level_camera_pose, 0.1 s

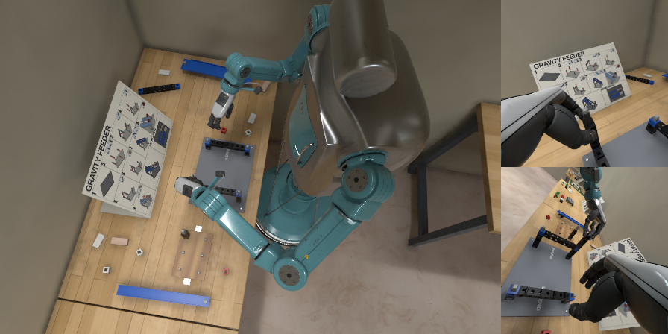R -49 1083 593, 0 100 0, -63 0 -78, 41, tips 15 18 124, 21 75 125, 4 75 125. L -147 1096 369, 8 87 49, 98 1 -18, 8, tips 15 -30 124, 15 -60 126, 7 -45 63. Base. Camera 1282, 4 93 36, 100 -5 0
R488771398500600500437500422041t500500500i500500500m500500500 L463774342508587549598501482008t500500500i500500500m500500500 B500500500

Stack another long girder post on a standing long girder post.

Rm500499500 L463775342508587549598501482000t500492498i501510497
